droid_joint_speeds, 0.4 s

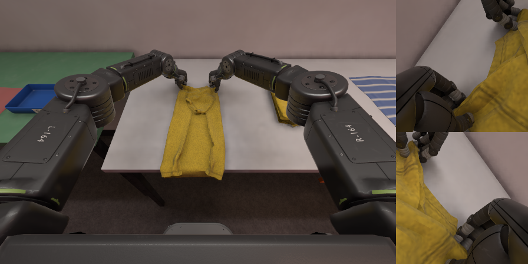R joints 86 12 -106 44 94 -39 9, 717 -73 835, 0 0 -100, 91 42 0, 18, tips 12 20 105, 18 50 106, 3 52 105, -11 46 103, -24 51 92. L joints 84 11 -102 39 95 -40 3, 724 77 834, 0 0 -100, -89 45 0, 1, tips 15 -37 102, 18 -52 105, 3 -48 105, -11 -46 103, -24 -47 92. Torso joints 650. Base. Head 0 54. Camera 127 0 1310, 58 0 -82, 0 -100 0

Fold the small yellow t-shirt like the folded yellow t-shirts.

[0.00, 0.00, 0.00, 0.00, 0.00, 0.00, 0.00, 0.99, 0.000, 0.013, 0.001, 0.000, -0.017, -0.001, 0.000, -0.014, 0.001, 0.000, -0.014, -0.002, 0.002, -0.015, 0.000, 0.00, 0.00, 0.00, 0.00, 0.00, 0.00, 0.00, 0.99, 0.000, -0.003, -0.002, 0.001, 0.005, -0.002, 0.002, 0.005, -0.001, 0.000, 0.004, 0.000, 0.000, 0.004, 0.000, 0.000, 0.000, 0.000, 0.000, 0.00, 0.00]
